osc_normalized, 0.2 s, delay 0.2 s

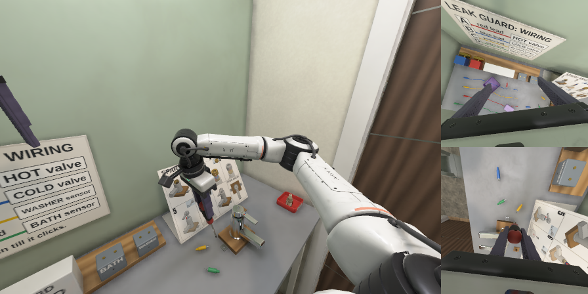R 451 -314 185, -1 -22 -98, 100 -6 0, 31. L 567 64 458, 31 -8 -95, 33 -93 19, 128. Base. Camera 136 -66 554, 66 -67 -33, -71 -70 0

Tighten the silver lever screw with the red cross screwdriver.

[-0.003, -0.023, 0.156, 0.036, 0.003, 0.121, 1.00, 0.000, 0.000, 0.000, 0.000, 0.000, 0.000, -1.00, 0.000, 0.000, 0.000]
